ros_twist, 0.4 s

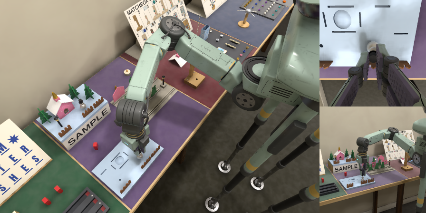R 519 329 88, 0 0 -100, -21 -98 0, 10. Base. Camera 305 590 827, 25 -52 -82, -90 -44 0

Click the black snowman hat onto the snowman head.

twist: {linear: {x: -0.001, y: -0.002, z: -0.023}, angular: {x: 0.00, y: 0.00, z: 0.00}}
gripper: {position: 0.000}
cmd_vel: {linear: {x: 0.000, y: 0.000}, angular: {z: 0.000}}
